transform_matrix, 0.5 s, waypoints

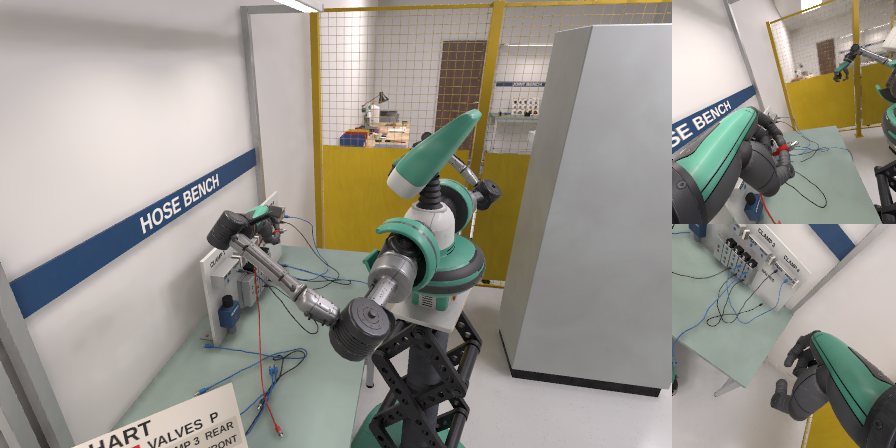R 286 -481 381, 0 0 -100, 90 43 0, 10, tips 18 29 106, 17 65 108, 7 44 74, -10 41 66, -21 39 59. L 295 361 474, -10 -62 -78, -57 68 -47, 0, tips 18 -36 105, 19 -56 108, 6 -45 62, -10 -43 55, -22 -42 51. Base. Camera -275 1049 886, 46 -79 -40, -87 -50 -1
right matrix: -0.426 0.905 -0.001 0.286 0.905 0.426 0.003 -0.481 0.003 0.000 -1.000 0.381; gripper: 0.010; thumb: 0.018 0.029 0.106; index: 0.017 0.065 0.108; middle: 0.007 0.044 0.074; ring: -0.010 0.041 0.066; little: -0.021 0.039 0.059
left matrix: -0.815 -0.571 -0.099 0.295 -0.398 0.676 -0.620 0.361 0.421 -0.466 -0.778 0.474; gripper: 0.000; thumb: 0.018 -0.036 0.105; index: 0.019 -0.056 0.108; middle: 0.006 -0.045 0.062; ring: -0.010 -0.043 0.055; little: -0.022 -0.042 0.051
base: 0.000 0.000 0.000

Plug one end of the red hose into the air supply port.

right matrix: -0.426 0.905 -0.001 0.286 0.905 0.426 0.002 -0.481 0.003 0.000 -1.000 0.380; gripper: 0.011; thumb: 0.017 0.029 0.107; little: -0.021 0.039 0.058
left matrix: -0.466 -0.836 0.290 0.314 -0.773 0.226 -0.593 0.360 0.430 -0.500 -0.751 0.604; thumb: 0.020 -0.054 0.095; index: 0.023 -0.038 0.095; ring: -0.010 -0.044 0.055; little: -0.021 -0.041 0.051
